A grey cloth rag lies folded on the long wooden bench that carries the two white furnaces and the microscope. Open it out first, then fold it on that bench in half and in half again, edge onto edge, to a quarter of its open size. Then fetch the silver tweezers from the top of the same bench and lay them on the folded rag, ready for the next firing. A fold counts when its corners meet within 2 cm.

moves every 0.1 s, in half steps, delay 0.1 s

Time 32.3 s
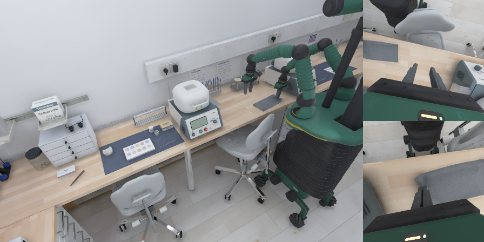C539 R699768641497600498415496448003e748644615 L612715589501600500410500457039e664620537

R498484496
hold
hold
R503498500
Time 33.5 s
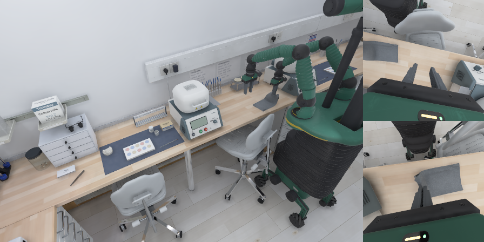C539 R683752631499600500414499448003e743638606 L612715589501600500410500457039e664620537

R424508453e447530491
R430524455e444536494 L503496500
R437540459e443542496
R446556464e447550497
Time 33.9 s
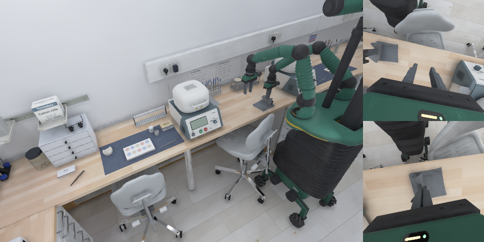C539 R666756621500600499414500448003e732644604 L612715589501600500410500457039e664620537

R457566471e450554499
R472558481
R487536491
R497520497
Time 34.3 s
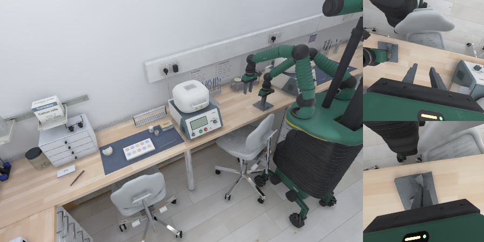C539 R658769616500600499414500448003e721654603 L612715589501600500410500457039e664620537

R500516497
R498512496500500503509
R494504495496500507500
R492498493494500510519
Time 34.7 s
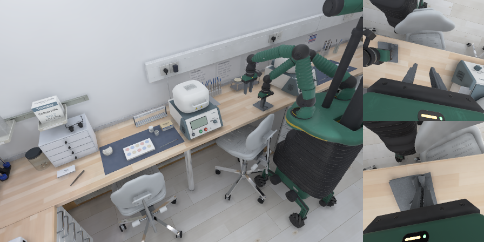C539 R656772615499600499414498448012e719657604 L612715589501600500410500457039e664620537

R492496493492500512500
R492496493494500513512
R492496493494500513500
R489496491494500510500
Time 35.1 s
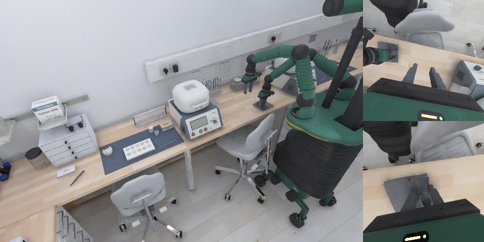C539 R654772614490599494415488449036e722656606 L612715589501600500410500457039e664620537

R482496487496500507500
R479498485496500505500
R476496482497500503500
R476496482499500504500
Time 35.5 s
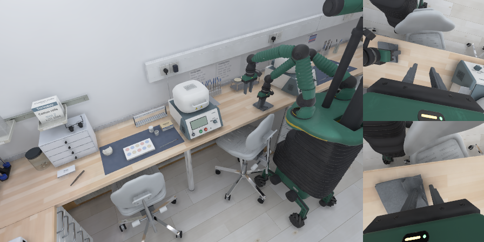C539 R650772611485598491416483449036e722657608 L612715589501600500410500457039e664620537

R478496483498500506500
R485482490501500498500
R498460499508500488500
R510448504512500484489
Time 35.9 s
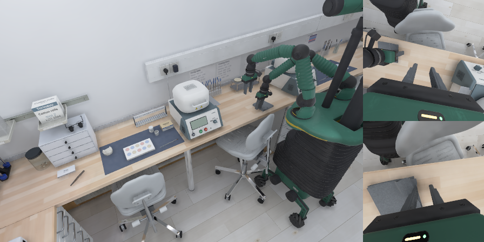C539 R646770608486599491416483449036e720658606 L612715589501600500410500457039e664620537

R518454507510500485500
R526464512509500487486
R529472515506500487500
R525480514505500491500
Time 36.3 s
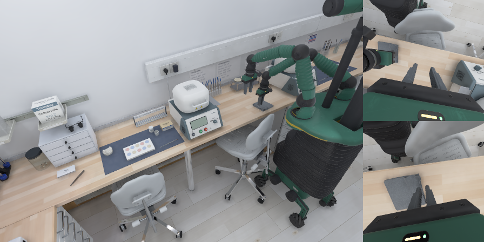C539 R649761610496600498415496448014e719654600 L612715589501600500410501457039e664620537

hold
hold
hold
R503498500
hold
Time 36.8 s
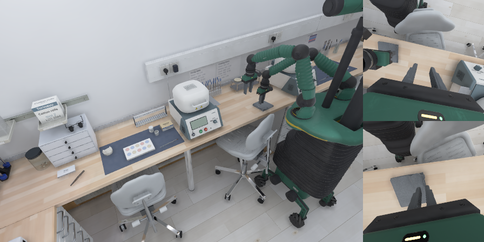C539 R651760612499600500414499448014e719653600 L612715589501600500410500457039e664620537

hold
R504498501
hold
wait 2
R519512490500500500494
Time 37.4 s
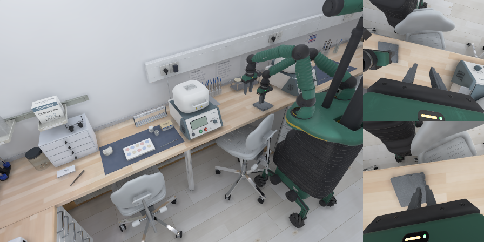C539 R652760612499600500414499448014e719653600 L612715589501600500410500457039e664620537

R535526480500500500486
R538532477
R532532478
R520534480e495512506
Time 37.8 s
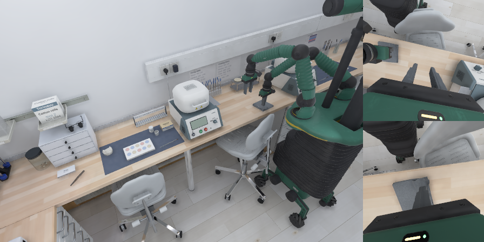C539 R657765609499600500414499448000e721651599 L612715589501600500410501457039e664620537

R506534484
R495526485
R486514483
R489508488
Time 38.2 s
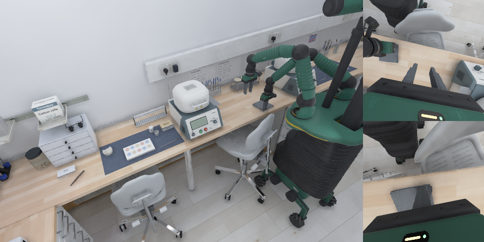C539 R658773605500600500414500448000e719654600 L612715589501600500410500457039e664620537

R495504493e495514506
R498502496e499512510
R500498497
R500476497
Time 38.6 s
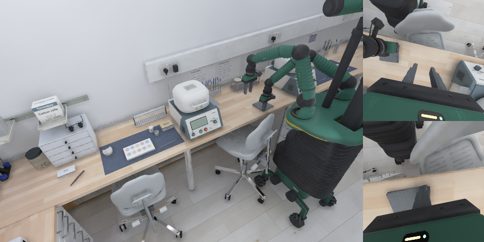C539 R656774604500600500414500448000e717656600 L612715589501600500410500457039e664620537

R503448500
R522426508
R544414517
R553412522
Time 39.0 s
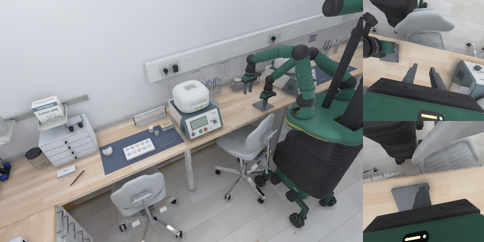C539 R658765604499600500414499448000e722650599 L612715589501600500410501457039e664620537

R554414523
R556420524
R560426525500500497510
R569436528500502497508
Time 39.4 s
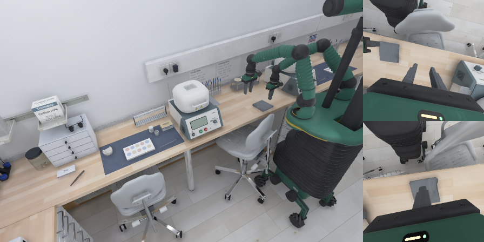C539 R669747610498600500414499448000e735636598 L612715589501600500410501457039e664620537

R577446530498504499511
R585456534498504499500
R589462535498504499507
R591466536500504497500
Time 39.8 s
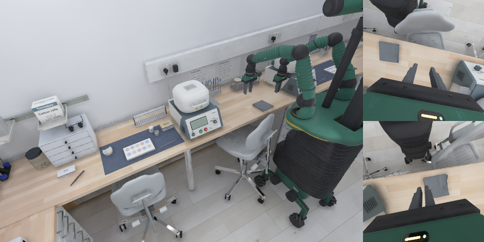C539 R684735616499600500413499450010e749627594 L612715589501600500410501457039e664620537

R591466536500504497506
R591464536
R592464534498504499506
R590466533
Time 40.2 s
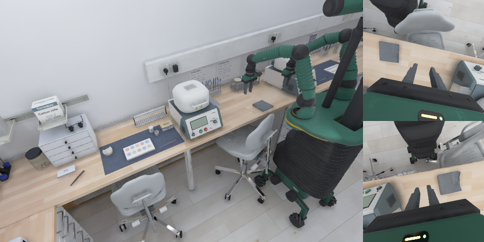C539 R703728624499600500412499452023e760621586 L612715589501600500410501457039e664620537

R589466535500504497505
R591466536500504497500
R589464535498504499506
R589464535498504499500
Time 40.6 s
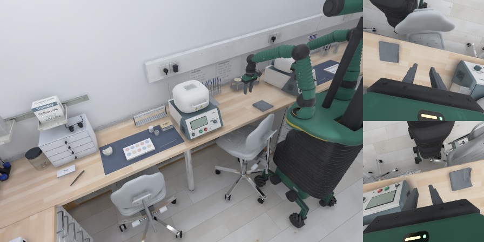C539 R722721632500600500411500455034e767618578 L612715589501600500410501457039e664620537

R583468532501504498500
R552480519
R519492506
hold
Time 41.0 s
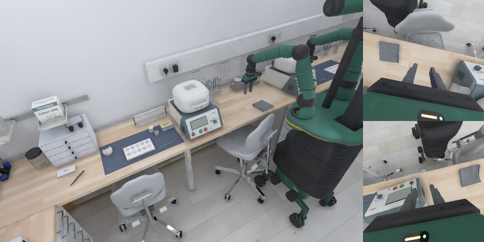C539 R738715638499600500410499457040e770616573 L612715589501600500410500457039e664620537

hold
hold
hold
hold
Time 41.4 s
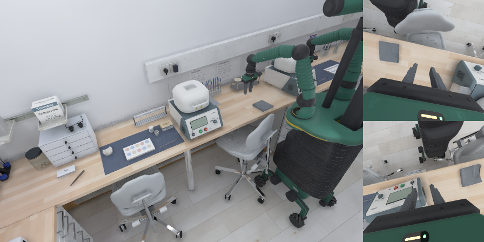C539 R738715638500600500410500457040e770616573 L612715589501600500410500457039e664620537

R501496496
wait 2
R501498498
hold
B497500500
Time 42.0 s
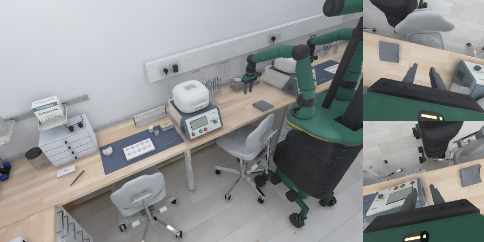C539 R738715638500600500410500457040e770616573 L612715589501600500410500457039e664620537

B489500500
B478499501
R505494491500500500500 B466498501
B456498501
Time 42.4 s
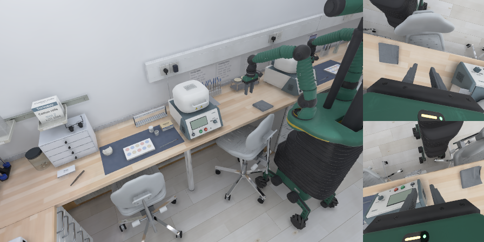C539 R739715635500600500410500457040e772616568 L614716585501600499410500457039e667620532

B448498501
B442498501
B439498501
B437498502
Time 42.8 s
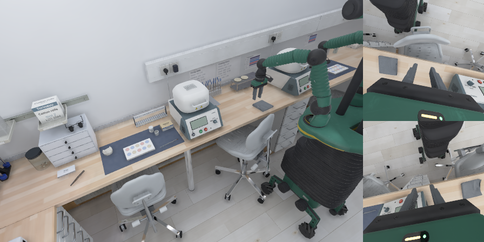C539 R750715614500600500410500457040e782616549 L624715564501600500410500457039e677620512

B438498502
B441498501
B447498501
B455498501
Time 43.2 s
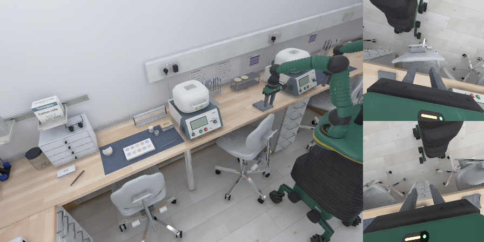C539 R762715589500600500410500456040e795617525 L637715538500600500410500456039e689620487

B464499501
B475499501
B487499500
B497501500
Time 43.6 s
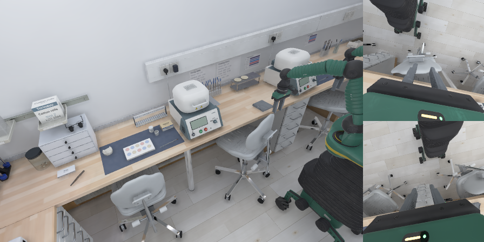C539 R770715574500600500410500456040e802617511 L645715523500600500410500456039e697620473

B501507500
B501513500
B500520500
B500527500
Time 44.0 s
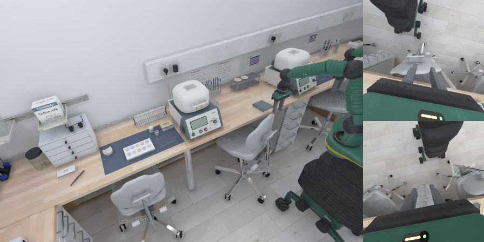C539 R768715574500600499410500456040e800617509 L643715523500600499410500456039e695620471

B500533500
B500539500
B500544500
B500549500
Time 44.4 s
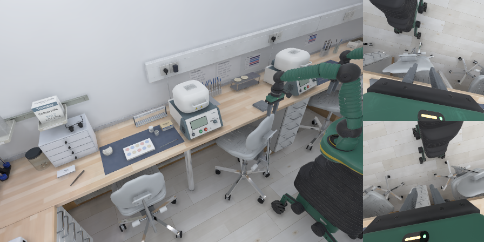C539 R755715566500600500410500456040e787617502 L630715516500600500410500456039e682620464

B500554501
B500558501
B500561500
B500565500
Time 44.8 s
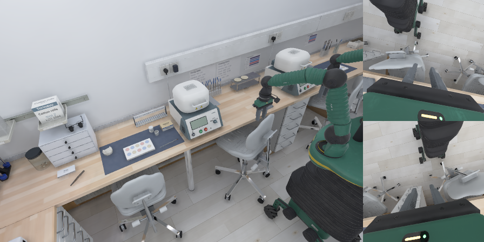C539 R733715556500600500410500456040e766617492 L608715505500600500410500456039e660620454

B500568500
B500569500
B500569500
B500570500
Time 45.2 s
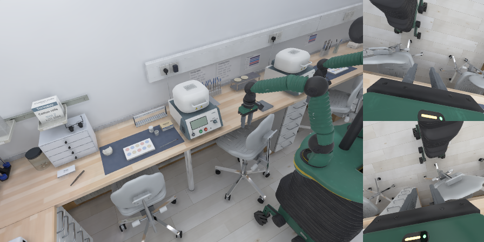C539 R706715543500600500410500456040e739617479 L581715492500600500410500456039e633620441

B500570500
B500569500
B500567501
B500565501
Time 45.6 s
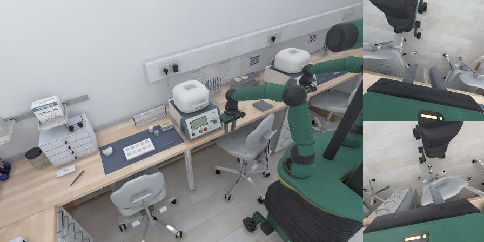C539 R677715529500600500410500456040e710617465 L552715478501600500410500456039e605620427

B500563500
B500559500
B500554500
B500550500
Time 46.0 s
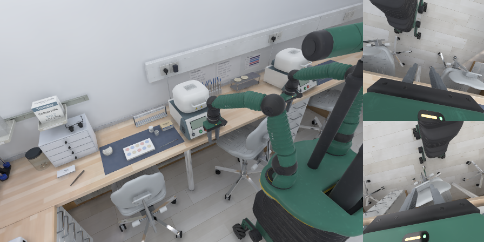C539 R651715516501600500410500456040e685617453 L526715465501600500410501456039e580620414

B500545500
B500539500
B500533500
B500527500
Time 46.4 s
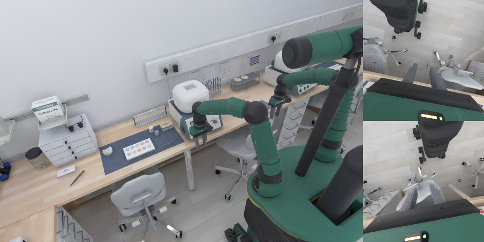C539 R633715507501600500410500456040e666617444 L508715456501600500410501456039e561620405

B500521500
B500515500
B500507500
B500503500
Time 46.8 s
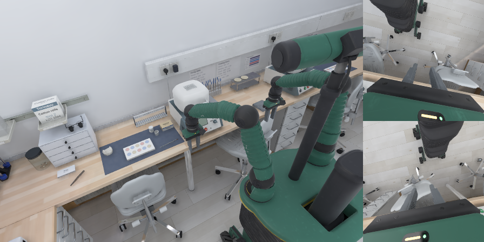C539 R624715503501600500410500456040e658617439 L499715452501600500410501456039e553620401

B501505500
B501510500
B502516500
B503522500
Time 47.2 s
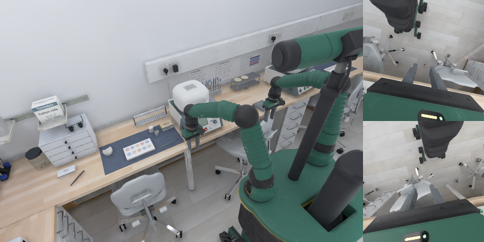C539 R623715503500600499410500456040e655617438 L498715452500600500410500456039e550620400

B503527500
B503532499
B504537499
B505541500
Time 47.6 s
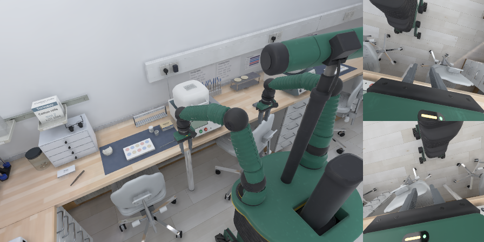C539 R611715499500600500410500456040e644617434 L486715448500600500410500456039e538620396

B506545500
B506550499
B506554499
B507557499
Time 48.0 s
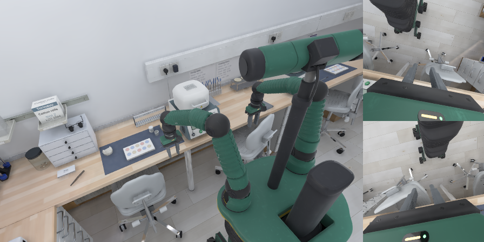C539 R592715492500600500410500456040e624617427 L467715441500600500410500456039e519620390

B507560499
B507563499
B508566499
B508568499
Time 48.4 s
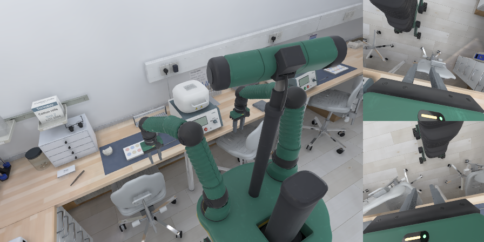C539 R566715483500600500410500456040e599617418 L441715433500600500410500456039e493620381

B508569499
B508570499
B509571499
B509571499
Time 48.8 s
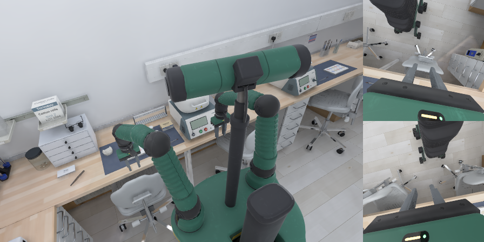C539 R537715473500600500410500456040e569617408 L412715423500600500410500457039e464620371

B508571499
B508570499
B508569499
B508568500
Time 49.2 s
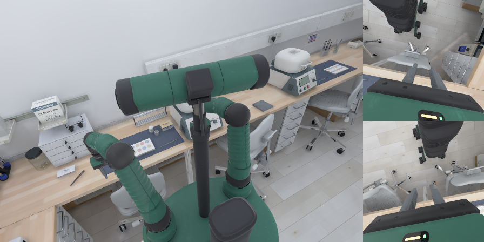C539 R507715462500600500410500457040e539617398 L381715413501600500410500457039e434620361

B508566500
B508564499
B507561499
B507558499
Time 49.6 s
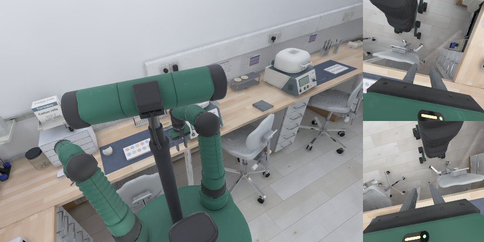C539 R478715453500600500410500457040e511617388 L352715403501600500410501457039e405620352

B506554499
B506551499
B506547499
B505542500
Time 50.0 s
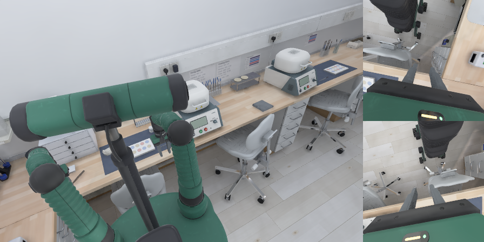C539 R454715445501600500410500457040e487617380 L329715396501600500410501457039e381620344

B504538500
B504533499
B503528499
B502523500
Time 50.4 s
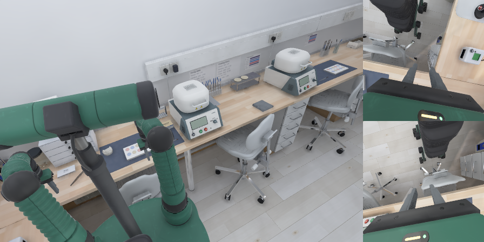C539 R438715439501600500410500457040e471617375 L312715390501600500409501458039e365620339

B502517500
B502512500
B501507500
B503503500
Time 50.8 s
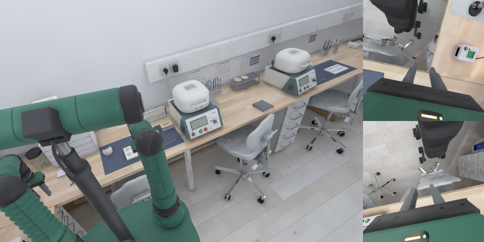C539 R430715437501600500410500457040e463617372 L304715388501600500409501458039e357620336

B513506500
B527514500
B537520500
B539522500
